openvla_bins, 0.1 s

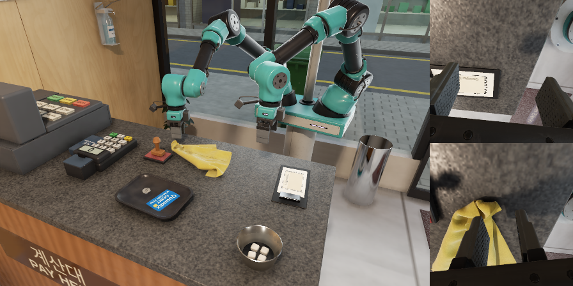R -145 -40 1108, 0 89 45, 15 -45 88, 35. L 175 -35 941, 0 87 49, 43 -45 79, 94. Camera 1423, -1 -87 -50

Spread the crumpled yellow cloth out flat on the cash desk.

129 129 129 127 123 125 70 128 128 128 128 128 128 255
